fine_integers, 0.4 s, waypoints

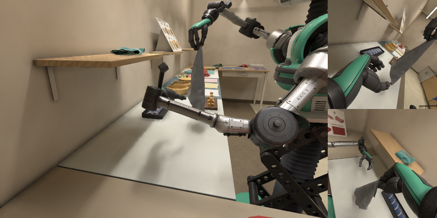R 455 -20 403, -7 17 -98, 70 71 7, 0, tips 14 41 125, 20 50 126, 4 48 125, -12 47 122, -28 49 109. L 494 169 210, -53 -79 -31, -83 56 0, 47, tips 15 -16 125, 21 -78 125, 4 -78 125, -13 -78 121, -27 -80 109. Base. Camera 288 868 406, 34 -88 -33, -93 -36 0
45512,-2040,40252,-11336,-27797,-2017,0,1391,4107,12459,2042,5014,12556,407,4788,12496,-1233,4739,12179,-2793,4897,10886,49354,16872,21041,9084,-17153,6652,4703,1510,-1581,12452,2112,-7783,12522,427,-7785,12550,-1265,-7809,12130,-2732,-8034,10916,0,0,0

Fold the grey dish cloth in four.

45417,-2254,40190,-8195,-28769,-1763,58,1724,6185,11559,1937,3658,11974,469,4195,12201,-1233,4733,12180,-2790,4893,10886,49366,16879,21041,9082,-17152,6651,4693,1462,-1535,12420,2115,-7786,12520,442,-7827,12546,-1263,-7812,12126,-2708,-7985,10895,4,1,0
